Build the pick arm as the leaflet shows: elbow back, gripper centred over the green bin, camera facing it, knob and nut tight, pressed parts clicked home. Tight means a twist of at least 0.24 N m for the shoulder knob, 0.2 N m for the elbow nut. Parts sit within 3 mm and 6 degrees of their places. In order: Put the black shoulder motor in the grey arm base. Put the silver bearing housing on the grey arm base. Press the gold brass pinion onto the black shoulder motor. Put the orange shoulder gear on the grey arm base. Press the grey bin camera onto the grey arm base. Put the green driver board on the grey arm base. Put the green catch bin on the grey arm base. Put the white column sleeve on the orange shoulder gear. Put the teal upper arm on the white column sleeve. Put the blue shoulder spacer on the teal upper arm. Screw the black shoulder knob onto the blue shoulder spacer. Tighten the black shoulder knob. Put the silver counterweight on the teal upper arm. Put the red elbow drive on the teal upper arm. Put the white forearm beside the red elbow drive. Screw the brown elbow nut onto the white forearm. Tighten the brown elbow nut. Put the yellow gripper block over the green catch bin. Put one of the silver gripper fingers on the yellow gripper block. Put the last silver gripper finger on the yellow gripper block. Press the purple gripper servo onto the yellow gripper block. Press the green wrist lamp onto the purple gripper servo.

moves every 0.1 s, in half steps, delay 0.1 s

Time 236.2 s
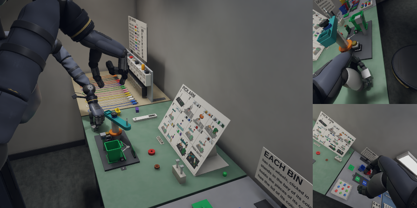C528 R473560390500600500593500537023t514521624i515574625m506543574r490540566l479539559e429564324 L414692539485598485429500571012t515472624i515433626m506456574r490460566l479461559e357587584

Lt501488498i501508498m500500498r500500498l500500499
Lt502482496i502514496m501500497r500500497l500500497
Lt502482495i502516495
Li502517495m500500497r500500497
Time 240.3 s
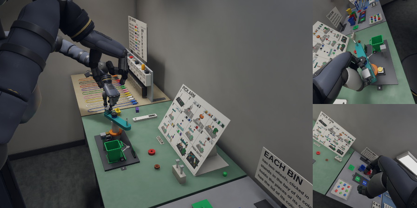C528 R473560390500600500593500537023t514521624i515574625m506543574r490540566l479539559e429564324 L438657530485598487431499572010t515469624i515434625m507455563r490457556l478458551e362583585

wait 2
Lt501487496i502512497
L500502498t500496499i500504499
Lt500501500i500499500
Lt500502500i500498500
Lt500503500i500497500
Lt500504500i500496500
Lt500513500i500490500m500501505r500502504l500502504
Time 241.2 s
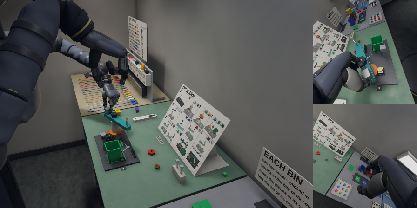C528 R473560390500600500593500537023t514521624i515574625m506543574r490540566l479539559e429564324 L438657530485598487431499573015t514473624i515430625m507455563r490457556l478458551e362583585

Lt500511500i500493500m500501506l500501503
Lm500500506r500502507l501502506
Lm500500506l500500503
Lm500500505r500500502l500500503
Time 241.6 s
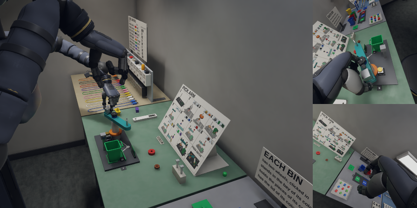C528 R473560390500600500593500537023t514521624i515574625m506543574r490540566l479539559e429564324 L438657530485598486431500573029t514484624i515423625m507456571r490459563l478460556e362583585

Lt501500500m500501504r500500502l500500502
L498494500r500500502
L498472500m500500501
L505452497r500500502l501500501
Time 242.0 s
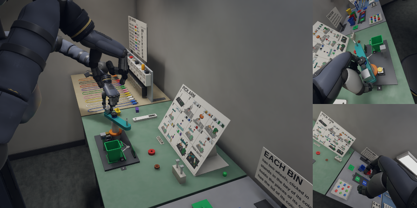C528 R473560390500600500593500537023t514521624i515574625m506543574r490540566l479539559e429564324 L438655530485598486431500572029t515484624i515423625m507457574r490459564l478460558e361582585

L535464475
L567488453r500501501l500501501
L589506444l500501501
L597516442
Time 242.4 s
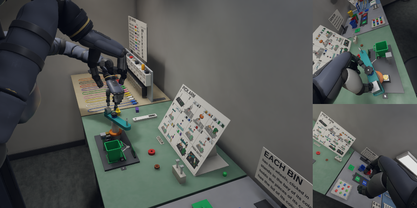C528 R473559390500600500593500537023t514521624i515574625m506543574r490540566l479539559e429564324 L450650521485598486431500573029t515484624i515423625m507456574r490460566l478461559e373591582

L593520441
L585522441
L583522441
L585524443e586530447
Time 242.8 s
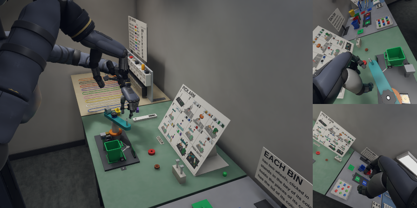C528 R473559390500600500593500537023t514521624i515574625m506543574r490540566l479539559e429564324 L472656506484598486431499573029t515484624i515423625m507456574r490460566l479461560e393603572

L589530444e585526441
L588540446e579528434
L580552448500500498500e570528430
L569562453
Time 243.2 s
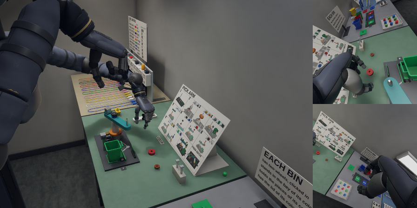C528 R474560390500600500593500537023t514521624i515574625m506543574r490540566l479539559e429564324 L489664496484598486431499573029t515484624i515423625m507456574r490460566l479461560e411609558

L550574461
L534584469
L521580483
L513564493
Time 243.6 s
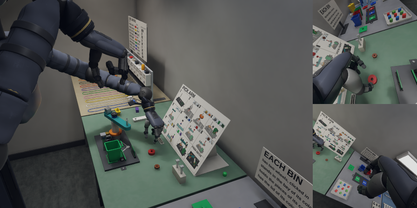C528 R473560390500600500593500537023t514521624i515574625m506543574r490540566l479539559e429564324 L497681489484598486431499573029t515484624i515423625m507456574r490460566l479461560e419616543

L504536499
hold
hold
hold
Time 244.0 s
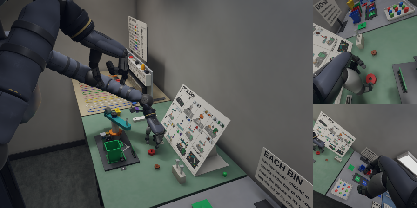C528 R473560390500600500593500537023t514521624i515574625m506543574r490540566l479539559e429564324 L498685488485598486431500573029t515484624i515423625m507456574r490460566l479461560e419617541

L500522500t500504500i500496500
L500544500498500500500t500505500i500495500
L498550500
L499542504
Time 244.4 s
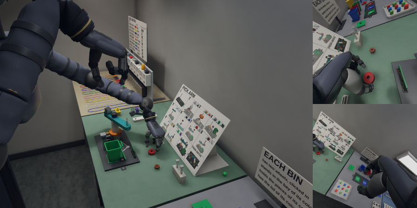C528 R473560390500600500593500537023t514521624i515574625m506543574r490540566l479539559e429564324 L498692488485598485431500573035t515488624i515419625m507456574r490460566l479461560e419620537

L499526502i500499500
hold
hold
hold
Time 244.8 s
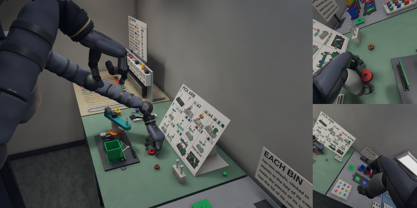C528 R473560390500600500593500537023t514521624i515574625m506543574r490540566l479539559e429564324 L498695489485598485431500573037t515489624i515418625m507456574r490460566l479461560e419621535

Lt500495500i500504500
Li500505500
Li500505500
Li500505500
Lt500495500i500505500
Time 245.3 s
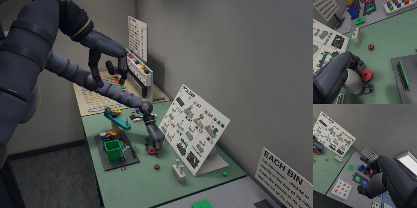C528 R473560390500600500593500537023t514521624i515574625m506543574r490540566l479539559e429564324 L498695489485598486431500573033t515488624i515424625m507456574r490460566l479461560e419621535

Li500505500
Lt499500500i500505500
Li500504500
Li500505500
Lt500499500i500505500
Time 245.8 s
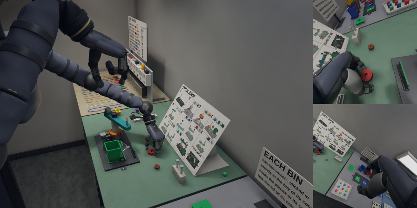C528 R473560390500600500593500537023t514521624i515574625m506543574r490540566l479539559e429564324 L498695489485598486431500573030t515489624i515430625m507456574r490460566l479461560e419621535

Li500505500
Li500505500
Li500505500
Li501506500
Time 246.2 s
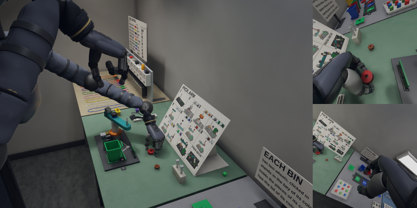C528 R473560390500600500593500537023t514521624i515574625m506543574r490540566l479539559e429564324 L498695489485598485431500573028t515489624i515434626m507456574r490460566l479461560e419621535

Li501506500
Li501507500
Li501507500
Li501507500
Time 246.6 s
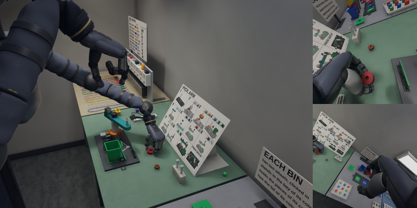C528 R473560390500600500593500537023t514521624i515574625m506543574r490540566l479539559e429564324 L498695488485598485431501573026t515489624i516439626m507456574r490460566l479461560e419621535

L497504503500500502500t500494500i501506498
Lt500487499i501511496m500500498r500499498l500500498
Lt501480498i502517493m500500497r500500497l501500497
L499504502t501479497i503518493m500500497
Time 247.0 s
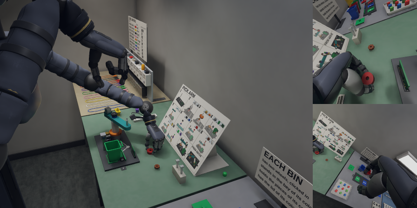C528 R473560390500600500593500537023t514521624i515574625m506543574r490540566l479539559e429564324 L498695489485598485431500573023t515487625i516442626m507456572r490460564l479461558e419621535

Lt502478497i504519493m500500497r500500497l501499497
Lm500500497r500500497
Lm500500497l501499498
Li500519492m500500497r500500497l500500498
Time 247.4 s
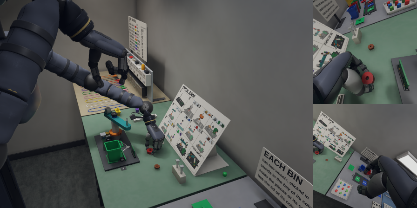C528 R473560390500600500593500537023t514521624i515574625m506543574r490540566l479539559e429564324 L498695489484598485431500572022t515487625i520443626m507456569r490460561l479460555e419621535

hold
Lm500500497r500499497l500500498
L500500500
Lt503478496m500500497l500499498
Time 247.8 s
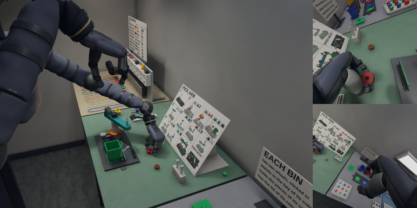C528 R473560390500600500593500537023t514521624i515574625m506543574r490540566l479539559e429564324 L498695489484598485431500573022t515487625i519443626m507456566r490459558l479460553e419621535

Lm500499498r499499498
hold
Lt504480497m500499499l500499499
Lt502490499i500509497
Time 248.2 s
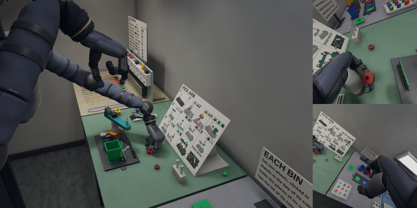C528 R473560390500600500593500537023t514521624i515574625m506543574r490540566l479539559e429564324 L498695489484598485431500573022t515486624i519442626m507455563r490459556l478459551e419621535

Lt499500500i500499500m500501501r501500501l500500501
Lt499502500i500498500m500501501l500501501
Lt499503500i500497500
Lt500503500i500497500
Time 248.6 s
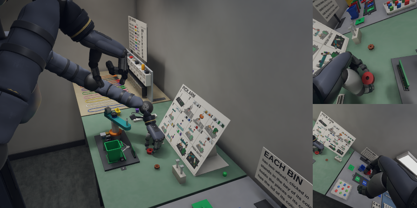C528 R473560390500600500593500537023t514521624i515574625m506543574r490540566l479539559e429564324 L498695489485598485431500573025t515489625i519440626m507456564r491459557l478459552e419621535

Lt500507499i499487499m500500503r500501502l501500502
Lt500510499i498473498m500500506r499501504l501502503
Lt500508500i498471497m500501507l501501505
Lt500501500i497487499m500500506
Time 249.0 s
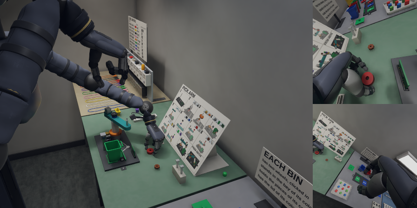C528 R473560390500600500593500537023t514521624i515574625m506543574r490540566l479539559e429564324 L498695489484598485431500573042t515497624i518422625m507456568r490460560l479461554e419621535

Lt500496500i498500500m500500505r500500502l500500503
Lt500493500i498506501r500500502
Lt500493500r500500502l500500502
Lt500494500r500500502
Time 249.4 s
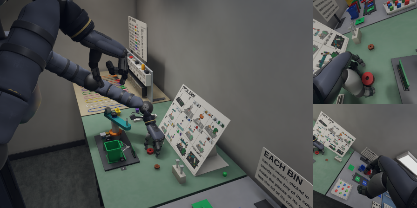C528 R473560390500600500593500537023t514521624i515574625m506543574r490540566l479539559e429564324 L498695489484598485431500573042t515494624i515417625m507456574r490460563l478461558e419621535

Lr500500502
L500488502r500500502
L501468506r500500502
L501458504
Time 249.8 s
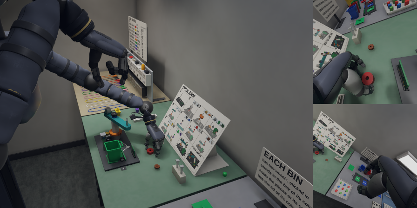C528 R473560390500600500593500537023t514521624i515574625m506543574r490540566l479539559e429564324 L498693489484598485431500573037t515489624i515418625m507456574r490460565l478461559e419620537

L498458500
L498472499
L500488500
hold
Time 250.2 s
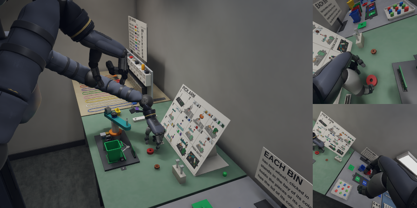C528 R473560390500600500593500537023t514521624i515574625m506543574r490540566l479539559e429564324 L498686489485598485431500573036t515488624i515418625m507456574r490460566l478461559e419618540

hold
L500498500
L499488504495496503500
L497480507490494509500
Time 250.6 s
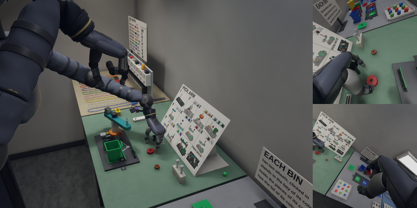C528 R473560390500600500593500537023t514521624i515574625m506543574r490540566l479539559e429564324 L498685489484597484430500572036t515488624i515418625m507456574r490460566l478461559e418618541

L496484509487490513500
L496496511483488516500
L498510509485490514500
L499518504488492511500
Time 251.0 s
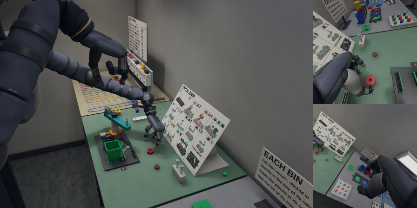C528 R473560390500600500593500537023t514521624i515574625m506543574r490540566l479539559e429564324 L497683491476593472425500566036t515488624i515418625m507456574r490460566l478461559e418618540

L498514500
hold
hold
hold
L500522500
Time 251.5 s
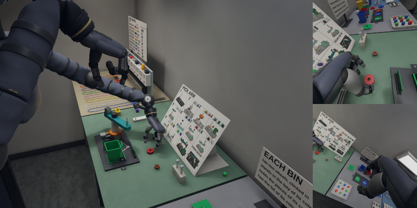C528 R473560390500600500593500537023t514521624i515574625m506543574r490540566l479539559e429564324 L497685491474591469424500565036t515488624i515418625m507456574r490460566l478461559e419619539

L500542498
L497546497
L500538498
L500524500
